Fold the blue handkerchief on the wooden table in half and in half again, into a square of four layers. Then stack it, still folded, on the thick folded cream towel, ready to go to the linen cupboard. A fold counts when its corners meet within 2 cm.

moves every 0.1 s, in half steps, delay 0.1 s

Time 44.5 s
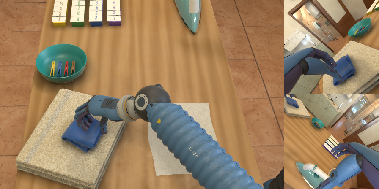C548 R561674573500600500400500496117t515473639i523611642m506611642r489612637e686660631 L472723421471595511589531467028t515479644i523437642m506436642r490436638e584678308

L503518500t500493500i500503499m500501499r500501500
L501516498t500499500i500499500m500499500r500501500
L501518498t500494501i500503500m500502500
L501520498t500503500i500500501m500502501
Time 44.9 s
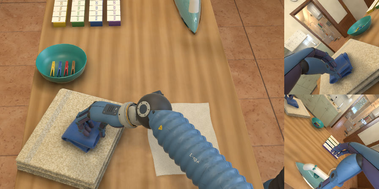C548 R561674573500600500400500496117t515473639i523611642m506611642r489612637e686660631 L472727421469595511589533467024t515476644i523437642m506436641r490437638e584680308

L502514497
hold
hold
L503496500
hold
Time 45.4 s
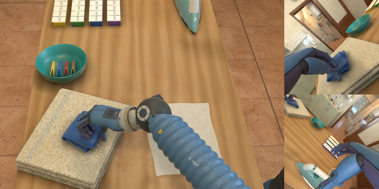C548 R561674573500600500400500496117t515473639i523611642m506611642r489612637e686660631 L472729421469595511589533467025t515478644i523438642m506438642r490438638e584682308

L501498498498500499500t500499500i500502500m500502500r500502500
L498498499497500493500t500494500i500504499m500502499r500505500
L497498500497500490500t500487500i499507498m500503499r500506500
L499498502498500496500t501482500i499509497m500505498r500505500
L500498500t501485499i499508497m500506498r500505500e494498508
